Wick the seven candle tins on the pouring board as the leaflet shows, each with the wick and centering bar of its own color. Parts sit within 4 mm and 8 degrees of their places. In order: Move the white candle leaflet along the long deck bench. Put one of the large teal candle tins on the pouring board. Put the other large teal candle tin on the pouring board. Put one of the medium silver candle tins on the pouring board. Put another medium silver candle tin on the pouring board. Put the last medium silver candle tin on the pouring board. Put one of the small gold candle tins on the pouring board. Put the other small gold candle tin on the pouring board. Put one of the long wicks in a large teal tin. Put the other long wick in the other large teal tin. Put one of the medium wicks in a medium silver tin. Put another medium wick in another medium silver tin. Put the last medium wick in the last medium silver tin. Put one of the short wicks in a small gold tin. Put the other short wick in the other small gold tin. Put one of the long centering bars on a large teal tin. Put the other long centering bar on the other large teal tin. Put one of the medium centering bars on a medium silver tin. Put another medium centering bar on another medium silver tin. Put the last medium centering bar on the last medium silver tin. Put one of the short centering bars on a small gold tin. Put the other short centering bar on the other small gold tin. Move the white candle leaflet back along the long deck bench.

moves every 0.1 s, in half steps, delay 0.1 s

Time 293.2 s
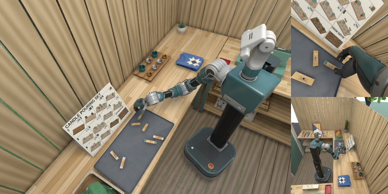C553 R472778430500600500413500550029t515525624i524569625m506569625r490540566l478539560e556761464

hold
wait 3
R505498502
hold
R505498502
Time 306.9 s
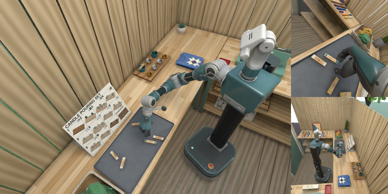C553 R488775385500600500478500402028t515526624i524568626m506568625r490540566l479539559e541748472

R509516453
R505516481
R504510494500500500500
R502502499
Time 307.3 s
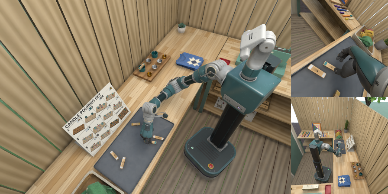C553 R489778377500600500478500403028t515526624i524568626m506568625r490540566l479539559e539751464

hold
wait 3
R503498501
R503498503
hold
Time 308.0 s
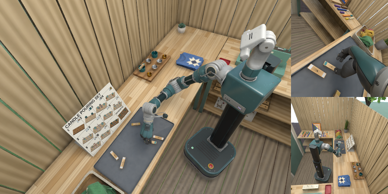C553 R489778377500600500478500402028t515526624i524568626m506568625r490540566l479539559e539751464

hold
hold
R501518502500502500500
R501538502
R503554503500502500500
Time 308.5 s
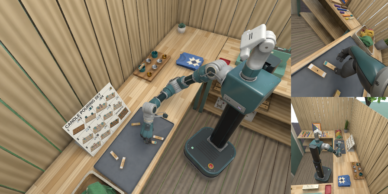C553 R488779377500600500477500403028t515526624i524568626m506568625r490540566l479539559e540751464

R503554501
R503546501
R502532499
R502516499
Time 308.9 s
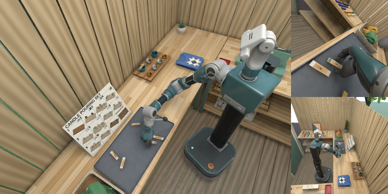C553 R488790378500600500477500403028t515526624i524568626m506568625r490540566l479539559e543753464

hold
hold
hold
Rt500502500i500496500m500498500
R502498499t500508500i500491500m500492500
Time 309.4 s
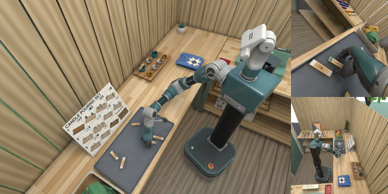C553 R488792378500600500477500403027t515526624i524568626m506568625r490540566l479539559e543754464

Rt500504500i500496500m500497500
Rt500505499i499498499m500498499r500500498l500501499
Rt500505499i499498499m500498499r500500497l500500498
Rm500498500l500500497
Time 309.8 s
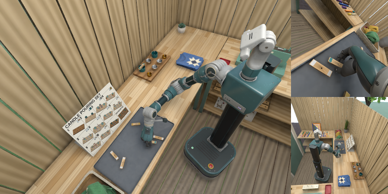C553 R488792378500600500477500403017t515531624i523562625m506564625r490540565l479539559e543754464

Rr500500497l501500497
Rr500501498
R502496499m500498499r500501498l500501499
R502484499
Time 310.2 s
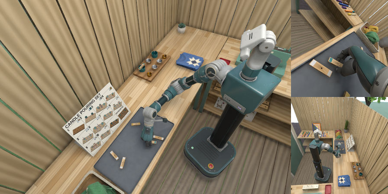C553 R488792378500600500477500403016t515532624i523562625m506563625r490541562l479539556e543754464

R503468501e495496498
R503452501
R502446499
R502462499
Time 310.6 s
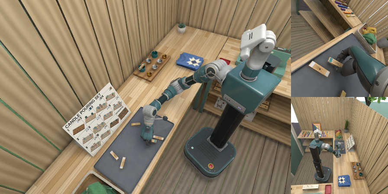C553 R488785378500600500477500403015t515532624i523562625m507563625r490541561l478540555e543753464

hold
hold
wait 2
R505496524500502500500
R506494553500504500500
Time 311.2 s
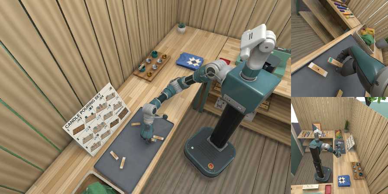C553 R488782378500600500477500403015t515532624i523562625m507563625r490541561l478540555e541752464

R510490589500508500500
R512490610500514500500
R513488620500524500500e557476594
R513488620502532499500e569478587
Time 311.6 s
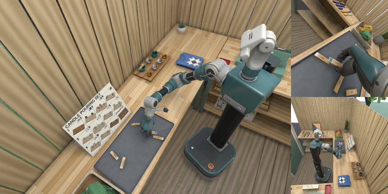C553 R490780393500600500471500404015t515532624i523562625m507563625r490541561l478540555e547748478

R513490620502536499500e576482577
R512490620502540499500e582484566
R512490622502542499500e590490552
R512488622502542499500e591494539
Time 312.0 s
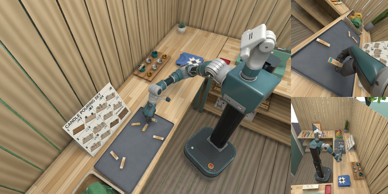C553 R492778417500600500449500414015t515532624i523562625m507563625r490541561l478540555e562745494

R514490621502540499500
R514490621502540499500
R512490620502542499500
R512490620502542499500
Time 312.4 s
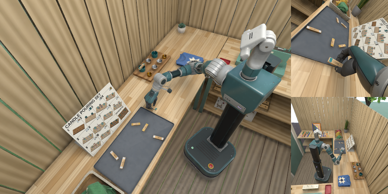C553 R495775441500600499428499431015t515532624i523562625m507563625r490541561l478540555e580744500

R513490620502542499500
R514490621502542499500
R514490621502542499500
R513490620501542497500
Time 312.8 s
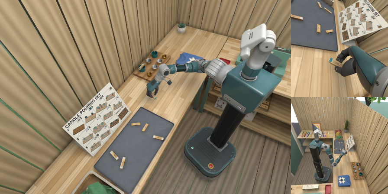C553 R497773466500600500411500455015t515532624i523562625m507563625r490541561l478540555e595743502

R513492618501542497500
R513490618502540499500
R513490618502540499500
R513488618502540499500
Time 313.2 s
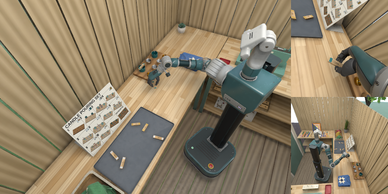C553 R499771490500600499402500482015t515532624i523562625m507563625r490541561l478540555e603742501

R513490618504542499500
R513490618504542499500
R513488618502540499500
R511488618502540499500
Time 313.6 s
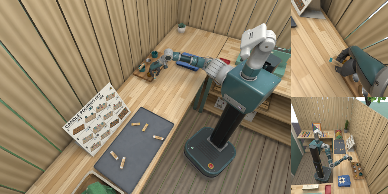C553 R502769515501600500401501511015t515532624i523562625m507563625r490541561l478540555e605740502

R512488616502540499500
R512488616502540499500
R512488616503538501500
R512488616503534501500
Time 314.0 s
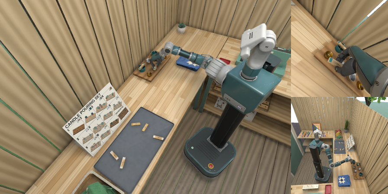C553 R504766539501600499407501538015t515532624i523562625m507563625r490541561l478540555e603738504

R512488616504526499500
R510488617502520499500
R510488610502512499500
R509488598
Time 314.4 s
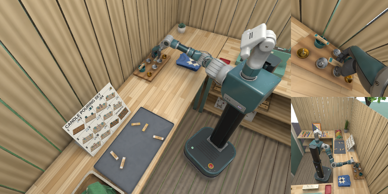C553 R506764563501600499417501555015t515532624i523562625m507563625r490541561l478540555e596733509

R507490571
R505494545
R502496521
hold
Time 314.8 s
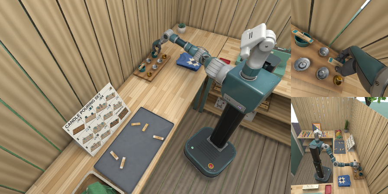C553 R508763579501600499418501557015t515532624i523562625m507563625r490541561l478540555e590727513

hold
R500498496503500501500
hold
hold
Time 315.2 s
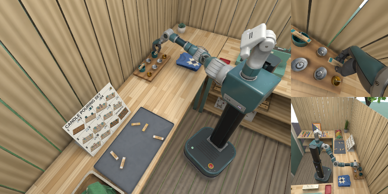C553 R508762581501600500418501557015t515532624i523562625m507563625r490541561l478540555e589727513

hold
hold
hold
R498498494
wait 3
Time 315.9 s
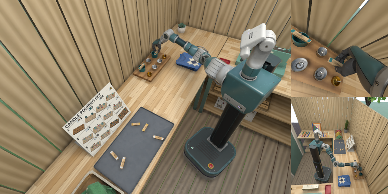C553 R508762580501600501418500557015t515532624i523562625m507563625r490541561l478540555e590727513

Rt501504499i500498500 B499497500
B495489500
B491479501
B487470501
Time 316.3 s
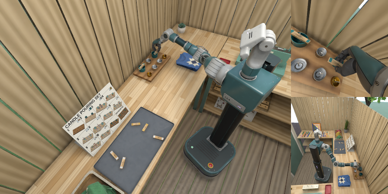C553 R507762582501600501418500557015t515532624i523562626m507563625r490541561l478540555e589727514

B486467501
B488470501
R501496493500500500500 B492480501
hold
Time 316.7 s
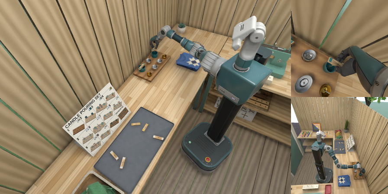C553 R503763596501600500418501557015t515532624i523562626m507563625r490541561l478540555e585727527

hold
hold
hold
hold
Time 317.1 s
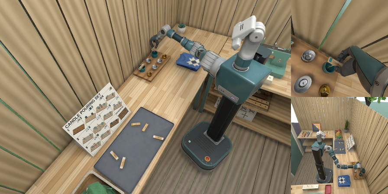C553 R503762595501600501418500557015t515532624i523562626m507563625r490541561l478540555e585727528

hold
hold
hold
hold
hold
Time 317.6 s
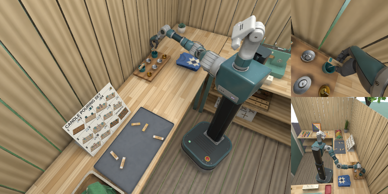C553 R503763596501600500418501557015t515532624i523562626m507563625r490541561l478540555e585727529

R499516498
R499530498501500497500
R499536498
R499530496500500500500
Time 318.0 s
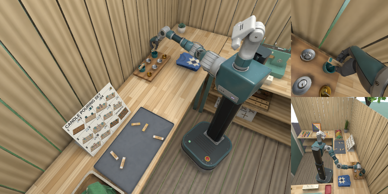C553 R502767596502600501418501557015t515532624i523562626m507563625r490541561l478540555e584728528

R500528496495500504500
R501528497492500507500
R501526497490500508500
R501524497491500506500
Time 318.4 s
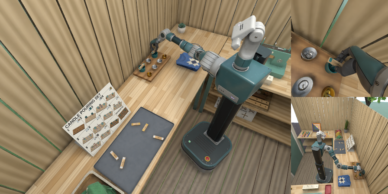C553 R502773596499600497418501557015t515532624i523562626m507563625r490541561l478540555e583730527

R500518496
R499510498
R502504499
R503500501504500499500
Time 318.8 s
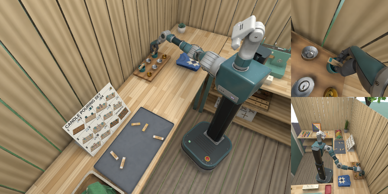C553 R502776596497600494418501557015t515532624i523562626m507563625r490541561l478540555e582731526

R501502497509500494500
R497504493513500490500
R497504493512500493500
hold
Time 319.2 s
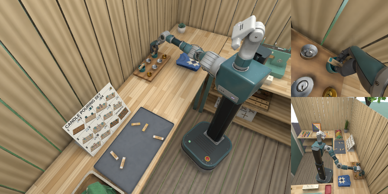C553 R502777596501600500418501557015t515532624i523562626m507563625r490541561l478540555e582731526

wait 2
Rt500502500i500499500m500499500
Rt499500500i500500501m500500501
Rt500499500i500501500m500501500
Rt500498500i500502500m500502500
Rt500498499i500503499m500503499
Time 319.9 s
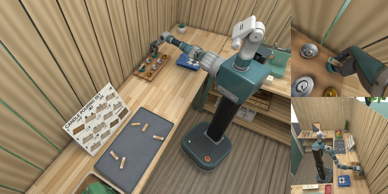C553 R502777596502600501418501557017t515531624i524563626m507563625r490541561l478540555e583732526

Rt500497500i500503500m500503500
Rt500497500i500504500r500500502l500500502
Rl501499502
R499484496t500498500r500500502l501499503
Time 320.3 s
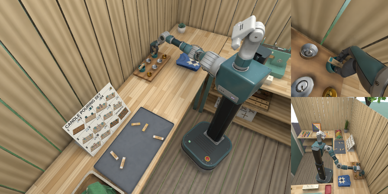C553 R502777596502600501418501557024t515528624i524567626m507567625r490541562l478540556e583732526

R499462498i500500499r500500502
R500442494t500498500i500501499m500502500r500500502l500500502
R500436485r500500502
R500446457499498498500i500501500
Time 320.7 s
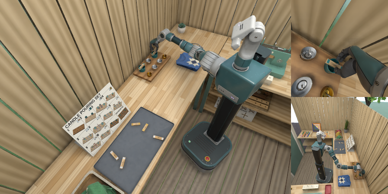C553 R502770596501600501418500557027t515526624i524568625m507568625r490541565l479539559e584730527

R500466423499494498500r500499501
R499486395500490500500
R499498382498482501500
R499504378498474501500
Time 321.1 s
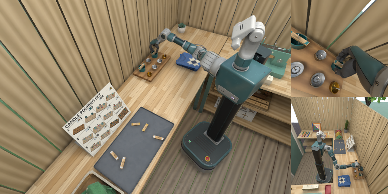C553 R502764580502600502415500553028t515525624i524569625m507569625r490540566l479539559e591732525

R499508378497468499500
R499508378497466499500
R496506377498464501500
R498508376498462501500
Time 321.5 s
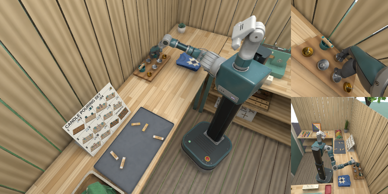C553 R502765556502600502406501533028t515525624i524569625m507569625r490540566l479539559e599738521

R499508378498460501500
R499508378497462499500e516504492
R497506379497462499500
R497506379497462499500
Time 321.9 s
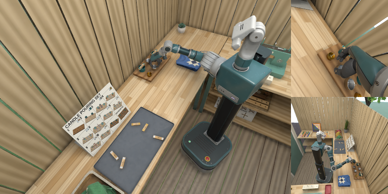C553 R502767532501600502400501508028t515525624i524569625m507569625r490540566l479539559e604740517

R499506378498462501500
R499508378498462501500
R499506378498462501500
R497506379498462501500
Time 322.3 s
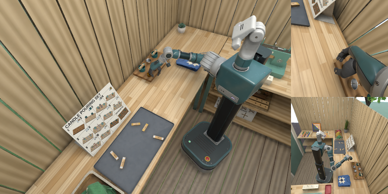C553 R502768508501600502402501481028t515525624i524569625m507569625r490540566l479539559e605742516

R500506380498462501500
R500506380497462499500
R500506380497462499500
R498506380498464501500
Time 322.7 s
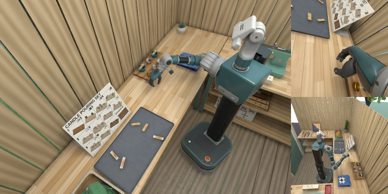C553 R502769484501600501410501456028t515525624i524569625m507569625r490540566l479539559e600743516

R500506380498464501500
R499506378498462501500
R500506380498462501500
R500506380498462501500
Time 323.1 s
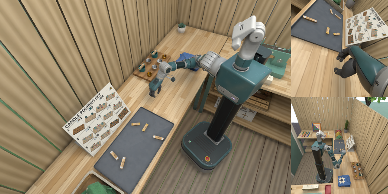C553 R502771460500600501425501434028t515525624i524569625m507569625r490540566l479539559e589744516

R502506379497464499500
R499506378497464499500
R499504378498462501500
R502504379498464501500
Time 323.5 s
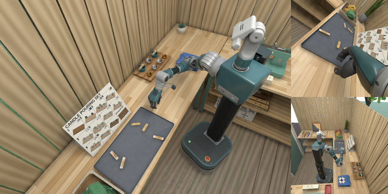C553 R502773436501600501444501417028t515525624i524569625m507569625r490540566l479539559e571746514

R502506379498466501500e411518443
R502506379498470501500e421526426
R501504377496476501500
R502504379497484499500
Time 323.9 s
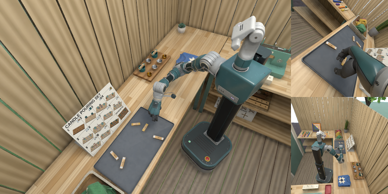C553 R502774412500600501464501407028t515525624i524569625m507569625r490540566l479539559e552749502

R503504383497492499500
R504504395498496501500
R506506416
R504510445
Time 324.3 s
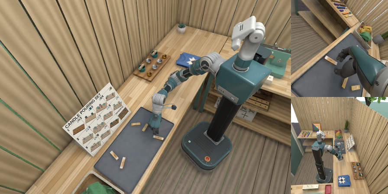C553 R502775390500600501470501405028t515525624i524569625m507569625r490540566l479539559e542754483

R502516473
R502516493
hold
hold
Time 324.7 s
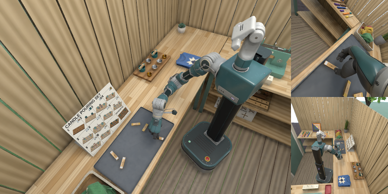C553 R502779385500600500470500405028t515525624i524569625m507569625r490540566l479539559e541756477

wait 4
R504498500
hold
hold
hold
R504516500
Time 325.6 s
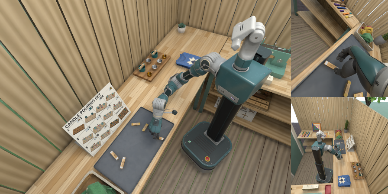C553 R502778385500600500470500405028t515525624i524569625m507569625r490540566l479539559e542756477

R504532500
R506550500
R504554499
R504548499
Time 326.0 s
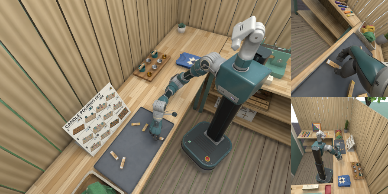C553 R502786385500600500470500405028t515525624i524569625m507569625r490540566l479539559e544757478

R502534499e517510500
R503518501
hold
hold
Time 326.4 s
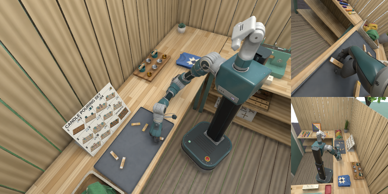C553 R502792385500600500470500405028t515525624i524569625m507569625r490540566l479539559e547759478

R502498499
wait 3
Rt500505500i500495500m500495500
Rt500510500i500490500m500489500
Rt500508500m500492500
R502498499t500504499i500499499m499499499r500500499l500500499
